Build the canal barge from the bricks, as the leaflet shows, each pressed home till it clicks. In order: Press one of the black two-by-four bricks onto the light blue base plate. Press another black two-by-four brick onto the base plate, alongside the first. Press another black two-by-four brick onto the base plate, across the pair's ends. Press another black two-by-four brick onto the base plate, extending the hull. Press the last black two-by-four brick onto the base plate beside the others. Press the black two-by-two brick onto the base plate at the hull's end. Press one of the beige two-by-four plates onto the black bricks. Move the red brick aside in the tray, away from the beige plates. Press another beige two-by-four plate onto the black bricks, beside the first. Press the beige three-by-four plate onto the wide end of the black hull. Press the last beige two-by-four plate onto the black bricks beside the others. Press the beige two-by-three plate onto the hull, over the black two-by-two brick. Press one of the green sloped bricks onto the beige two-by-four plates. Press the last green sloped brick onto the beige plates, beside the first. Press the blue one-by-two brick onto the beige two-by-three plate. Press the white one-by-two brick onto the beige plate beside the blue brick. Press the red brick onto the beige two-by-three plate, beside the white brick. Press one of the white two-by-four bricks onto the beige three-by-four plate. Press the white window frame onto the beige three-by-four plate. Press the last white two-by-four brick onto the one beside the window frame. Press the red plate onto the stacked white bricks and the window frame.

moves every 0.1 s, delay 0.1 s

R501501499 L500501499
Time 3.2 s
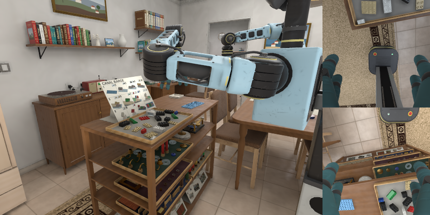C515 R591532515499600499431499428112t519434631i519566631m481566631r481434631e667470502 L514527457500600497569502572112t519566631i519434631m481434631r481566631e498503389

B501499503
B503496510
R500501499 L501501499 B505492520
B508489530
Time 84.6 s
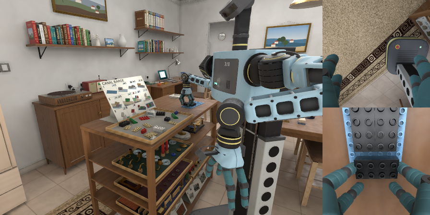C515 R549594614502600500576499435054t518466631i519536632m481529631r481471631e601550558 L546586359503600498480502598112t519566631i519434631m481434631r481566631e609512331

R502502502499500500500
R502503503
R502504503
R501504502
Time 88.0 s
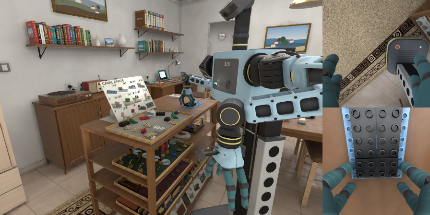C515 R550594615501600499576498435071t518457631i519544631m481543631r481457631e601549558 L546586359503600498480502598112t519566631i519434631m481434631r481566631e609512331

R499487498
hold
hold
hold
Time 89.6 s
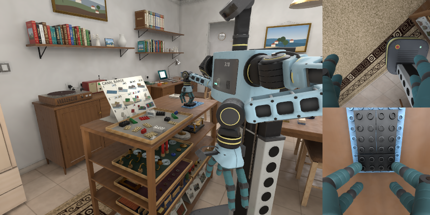C515 R550590615500600499576499435043t518471631i519531631m481530631r481471631e601549559 L546586359503600498480502598112t519566631i519434631m481434631r481566631e610512331

Rt500505500i500495500m500495500r500505500
Rt500505500i500495500m500495500r500505500
Rt500505500i500495500m500495500r500505500
Rt500505500i500495500m500495500r500505500
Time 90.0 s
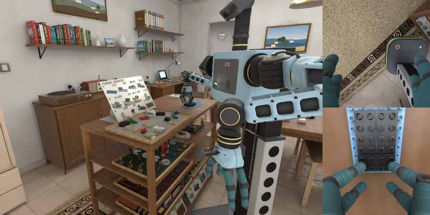C515 R550590615500600499576499435030t518478631i519524631m481523631r481477631e601549559 L546586359503600498480502598112t519566631i519434631m481434631r481566631e610512331

Rt500505500i500495500m500495500r500505500
Rt500505500i500495500m500495500r500505500
Rt500505500i500495500m500495500r500505500
Rt500505500i500495500m500495500r500505500
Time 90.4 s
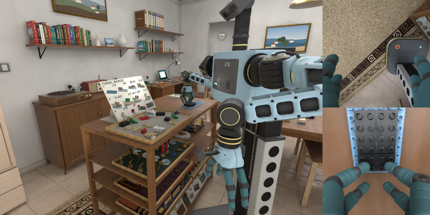C515 R550590615500600499576499435020t518484631i519519631m481518631r481482631e601549559 L546586359503600498480502598112t519566631i519434631m481434631r481566631e610512331

Rt500505500i500495500m500495500r500505500
Rt500505500i500495500m500495500r500505500
Rt500505500i500495500m500495500r500505500
Rt500505500i500495500m500495500r500505500
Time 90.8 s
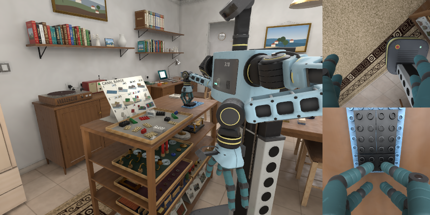C515 R550590615500600499576499435008t518490631i519514631m481513631r481487631e601549559 L546586359503600498480502598112t519566631i519434631m481434631r481566631e610512331

Rt500505500i500495500m500495500r500505500
Ri500495500m500495500r500505500
Ri500495500m500495500r500505500
Rt500503498i500495498m500496498r500504498
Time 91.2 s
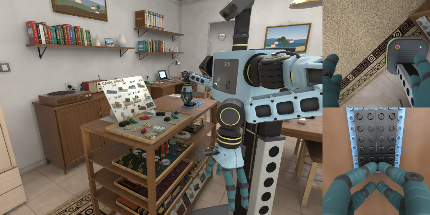C515 R550590615500600499576499435000t518495631i519509631m481508631r481493631e601549559 L546586359503600498480502598112t519566631i519434631m481434631r481566631e610512331

Rt500511494i500484492m500485492r500515492
Rt500518490i500474484m500474484r500526484
Rt500522486i500467477m500468477r500532477
Rm500469478r500531478
Rt500521487
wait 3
R499499498
hold
hold
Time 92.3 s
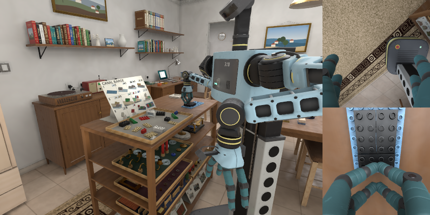C515 R550590615500600499576499435000t518497630i519507631m481505630r481495630e601549559 L546586359503600498480502598112t519566631i519434631m481434631r481566631e610512331

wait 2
R499503499
R499508500
R499512500
R499512499
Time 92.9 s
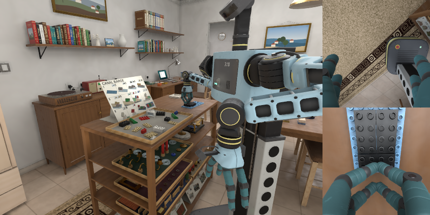C515 R550591615500600499576499435000t518497630i519507631m481505630r481495630e601549559 L546586359503600498480502598112t519566631i519434631m481434631r481566631e610512331

R499512499
R498513499
R498513500i500469479
R498512500
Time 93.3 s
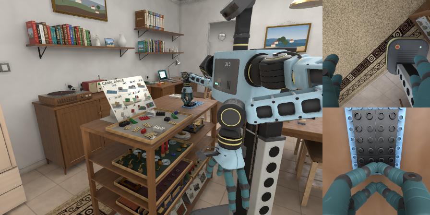C515 R550592615501600500576499435000t518497630i519506630m481505630r481495630e601549559 L546586358503600498480502598112t519566631i519434631m481434631r481566631e609512331

R498513500
hold
R498513500
hold
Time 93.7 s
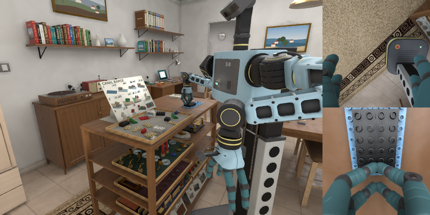C515 R550592615502600501576499435000t518497630i519506630m481505630r481495630e601549559 L546586358503600498480502598112t519566631i519434631m481434631r481566631e609512331

R498514500
hold
hold
hold
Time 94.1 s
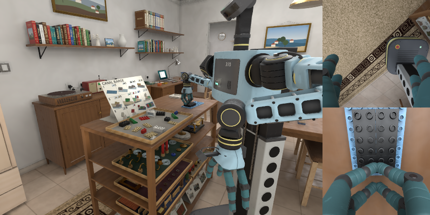C515 R550592615502600501576499435000t518497630i519506629m481505630r481495630e600549559 L546586358503600499480502598112t519566631i519434631m481434631r481566631e609512331

hold
hold
hold
R498515500
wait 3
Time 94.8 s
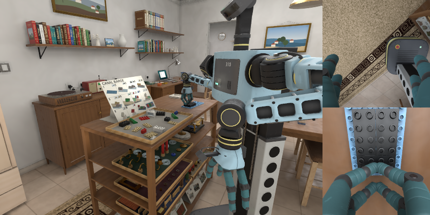C515 R550592615502600501576499435000t518497630i519506629m481505630r481495630e600549559 L546586358503600499480502598112t519566631i519434631m481434631r481566631e609512331

hold
R499515500
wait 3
R499505501499500501500
R499506500498500502500
R499498500497501502500
R499488499498502502500i500469480
R496474497498505502500t500514492i500476487m500477486r500523486
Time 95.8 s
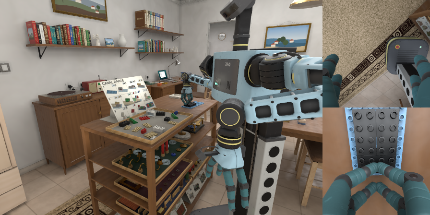C515 R550592615502600501576499434000t518497630i519507630m481505630r481495630e601549559 L546586359503600498480502598112t519566631i519434631m481434631r481566631e609512331

R492462491499508501500t500501498i500492496m500493496r500506496
R482459481500513501500t500485501i500510500m500512500r500488500
R472463472500517500500t500491501i500505500m500507500r500493500
R463473465499521500500t500483501i500517501m500518501r500483501e487497510
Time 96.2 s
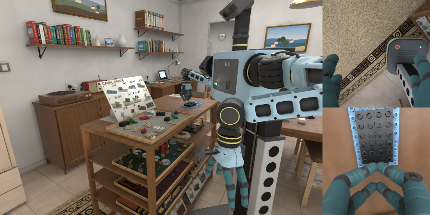C515 R547581613500600500569500427003t518490630i519509630m481509630r481491630e599548561 L546585359503600498480502598112t519566631i519434631m481434631r481566631e610512331

R457481460499523500500t500494501i500507501m500507501r500493501e488495511
R454489457499524500500t500485500i500516500m500516500r500484500e487494512
R453493455499524500500t500495500i500505500m500505500r500494500e487491514
R452496455498524500500t500485500i500515500m500516500r500484500
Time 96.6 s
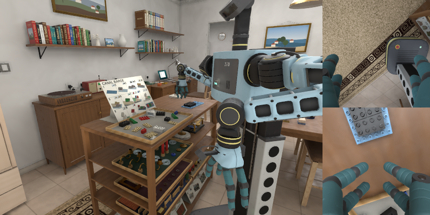C515 R536575603500600500552500415025t518479631i519520631m481520631r481480631e596547563 L546585359503600498480502598112t519566631i519434631m481434631r481566631e609512331

R452499455498524500500t500496500i500505500m500505500r500495500e479495513
R452501455498524500500t500486500i500515500m500515500r500485500e479491515
R452503455498524500500t500496500i500505500m500505500r500495500
R453505454499525501500t500485500i500516500m500515500r500485500
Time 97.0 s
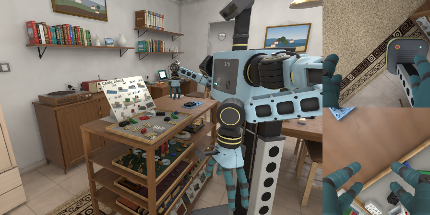C515 R522574589500600499528499404048t518468631i519532631m481532631r481468631e589545568 L546585359503600498480502598112t519566631i519434631m481434631r481566631e610512331

R454506454499524501500t500488500m500512500r500488500
R456508456499523501500i500511500
R459509460499520501500e474490511
R465511465499516501500e480484511
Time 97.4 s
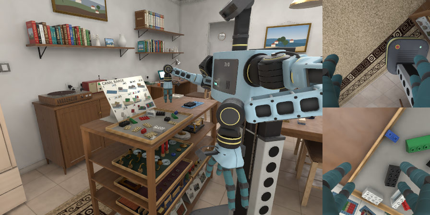C515 R508576576499600498503498400077t518453632i519546631m481545631r481454631e579543572 L546585359503600498480502598112t519566631i519434631m481434631r481566631e610512331

R472513472499512501500
R481514480498508501500
R488513488
hold
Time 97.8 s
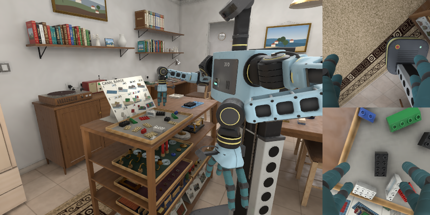C515 R499579567499600498488498401080t518452631i519548631m481547631r481453631e572538576 L546586359503600498480502598112t519566631i519434631m481434631r481566631e610512331

hold
R498503498500501500500
R498502498
hold
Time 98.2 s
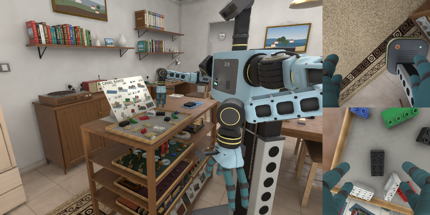C515 R498581565498600497486497401080t518452631i519548631m481547631r481453631e571538576 L546586359503600498480502598112t519566631i519434631m481434631r481566631e610512331

hold
Rm500501500r500499500
Rt500498500i500503500m500504500r500497500
Rt500492501i500509501m500509501r500491501
Rt500486500i500514500m500515500r500485500
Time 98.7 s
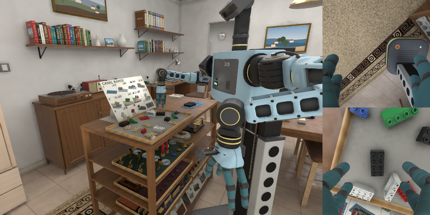C515 R498581565498600497485497401082t518451632i519549631m481549631r481451631e571538576 L546586359503600498480502598112t519566631i519434631m481434631r481566631e610512331

Ri500515499m500515499r500485499
Rt500490499r500489499
hold
Ri500503500
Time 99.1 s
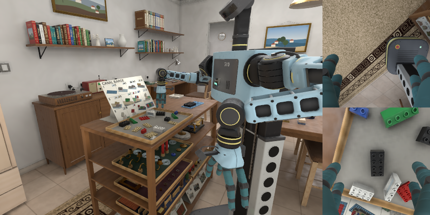C515 R498581565498600497485497401112t518434631i519565631m481565631r481434631e571538576 L546586359503600498480502598112t519566631i519434631m481434631r481566631e610512331

hold
Rt500506500i500494500m500494500r500506500
R499503498t500511500i500489500r500511500
R499505498t500512500i500488500m500489500r500512500
R499509498t500511500i500489500m500488500r500511500
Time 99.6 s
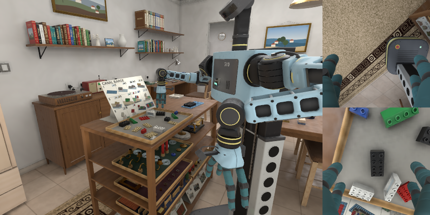C515 R498581565498600497485497401101t518442631i519559631m481560631r481441631e571538576 L546586359503600498480502598112t519566631i519434631m481434631r481566631e610512331

R498512497501500499500t500511500i500489500m500488500r500511500
R498515497t500511496i500489498m500488498r500511498
R498516497501499499500t500511490i500489492m500488491r500511492
R498517497501499499500t500516483i500487486m500486486r500513486
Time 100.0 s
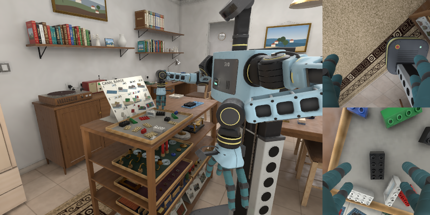C515 R498585565499600498485498401074t518456629i519546631m481546630r481454631e571538576 L546586359503600498480502598112t519566631i519434631m481434631r481566631e610512331

R498516496t500515484i500484483m500484483r500516483
R498513497501500500500t501511489i500487486m500487487r500514486
R498510497501500500500t500499500i500498499m500498499r500502499
R499507498t500506497i500491496m500490496r500509496
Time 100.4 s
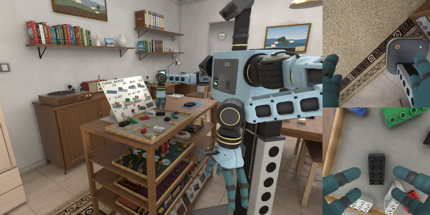C515 R498589565500600499486499401040t519473612i519529614m481529614r481471614e571538576 L546586359503600498480502598112t519566631i519434631m481434631r481566631e610512331

Rt500501499i500498499m500498499r500502499
Rt500508495i500489494m500489494r500511494
Rt500510494i500484490m500485490r500516490
Rt500500499i500500499m500501499r500500499
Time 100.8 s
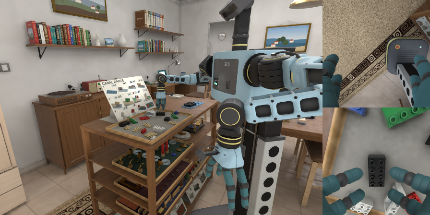C515 R498590565500600499486499401025t519479609i519520611m481520610r481480610e571539576 L546586359503600498480502598112t519566631i519434631m481434631r481566631e610512331

Rt500496500i500505499m500505499r500495499
Rt500493503i500510503m500510503r500490503
Ri500506501r500494501
Rt500498501
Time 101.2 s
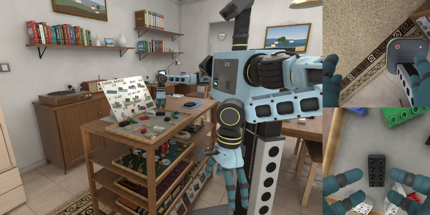C515 R498590565500600499486499401033t519475610i519524610m481524610r481476610e571539576 L546586359503600498480502598112t519566631i519434631m481434631r481566631e610512331

hold
R498501498
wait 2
R497503498
R497506498
R498509498
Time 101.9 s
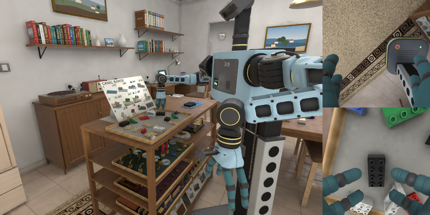C515 R498591565500600499486499401036t519474611i519526611m481526611r481474611e571538576 L546586359503600498480502598112t519566631i519434631m481434631r481566631e610512331

R499512498
R499514498
R499516498
R499516498e506501499
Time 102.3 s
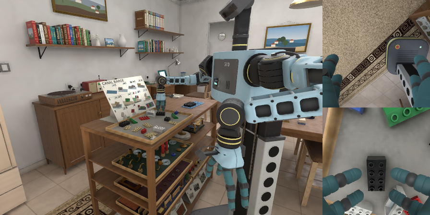C515 R498594564500600499486499401036t519474611i519526611m481526611r481474611e571539576 L546586359503600498480502598112t519566631i519434631m481434631r481566631e610512331

R499515499
R499513499
R498510499
hold
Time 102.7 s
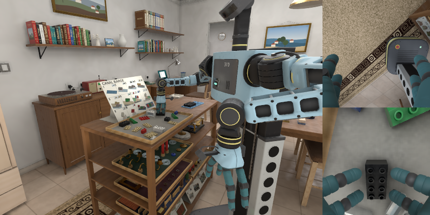C515 R498598565500600499486499401036t519474611i519526611m481526611r481474611e571539576 L546586359503600498480502598112t519566631i519434631m481434631r481566631e610512331

hold
R498502498
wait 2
Rt500503498i500497498m500497498r500503498
hold
Rt500504499i500497499r500503499
Rt500504500i500496500m500496500r500504500
Rt500502500i500498499m500498499r500503499
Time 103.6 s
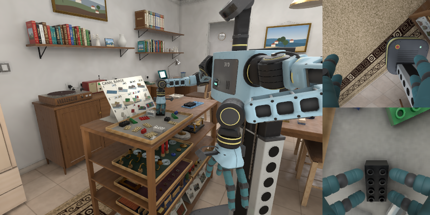C515 R497599565500600499486499401031t519477609i519524609m481524609r481476609e570539576 L546586359503600498480502598112t519566631i519434631m481434631r481566631e610512331

Rt500502500i500497500m500497500r500503500
Rt500502499i500497498m500497498r500503498
Rt500501500i500499500m500499500r500500501
Ri500499500r500501500
Rm500500501r500500501
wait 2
R498502498
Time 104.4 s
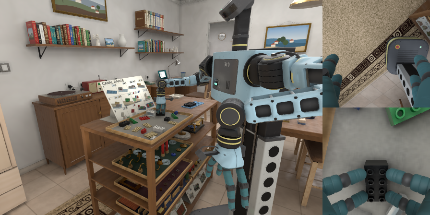C515 R497599565500600499486499401024t519480609i519520609m481520609r481480609e570539576 L546586359503600498480502598112t519566631i519434631m481434631r481566631e610512331

R498503498t500505500i500495500m500495500r500505500
hold
Rt500505500m500495500r500505500
Rt500501499i500498499m500498499r500502499
Rt500503498i500495498m500495497r500505497
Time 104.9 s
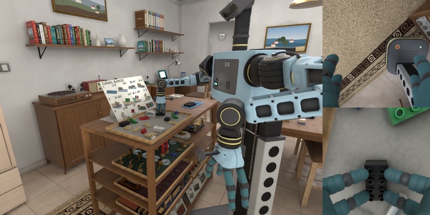C515 R497599564500600499486499401019t519483610i519518609m481518610r481483610e570538576 L546586359503600498480502598112t519566631i519434631m481434631r481566631e610512331

Rt500505497i500492496m500492495r500508495
Ri500492496
hold
Rt500503499i500495498
Rm500497499r500503499
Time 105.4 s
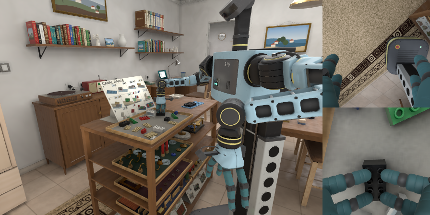C515 R497599564500600499486499401010t519487607i519513606m481512606r481488606e570538576 L546586359503600498480502598112t519566631i519434631m481434631r481566631e610512331

R499501499t500502500m500498500r500502500
R499500499i500499501m500499501r500501501
R499497498t500501501r500500502
R499495498t500499501i500501502m500502502r500497503
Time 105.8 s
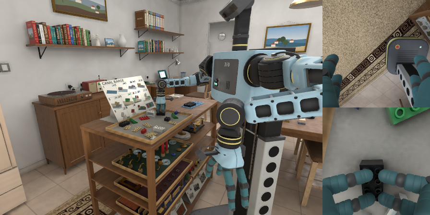C515 R497599564500600499486499401005t519489607i519510606m481510606r481491604e570539576 L546586359503600498480502598112t519566631i519434631m481434631r481566631e610512331

R499494499
R499493499i500502502r500496503
Rt500498501m500502501
hold
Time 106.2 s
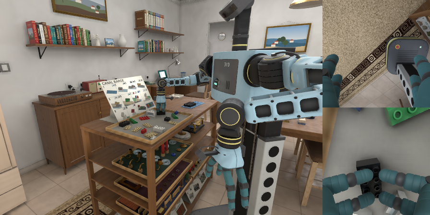C515 R497597564500600499486499401007t519488607i519511607m481511608r481490606e571539576 L546586359503600498480502598112t519566631i519434631m481434631r481566631e610512331

hold
Ri500501500
hold
R498501499r500498501
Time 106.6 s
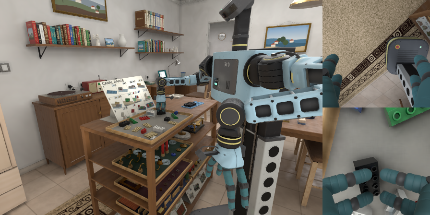C515 R498596564500600499486499401009t519487608i519512608m481512608r481488608e571538576 L546586359503600498480502598112t519566631i519434631m481434631r481566631e610512331

hold
R498503499
R499504498m500501501
R499506498
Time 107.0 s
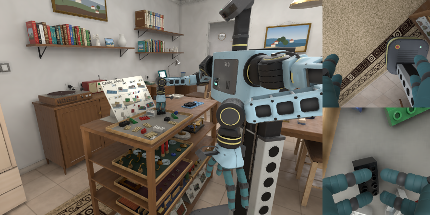C515 R497596565500600499486499401010t519487608i519513608m481513608r481487608e571538576 L546586359503600498480502598112t519566631i519434631m481434631r481566631e610512331

R499507498t500499501i500501501r500499501
R499507499
R499500499
Rm500501500
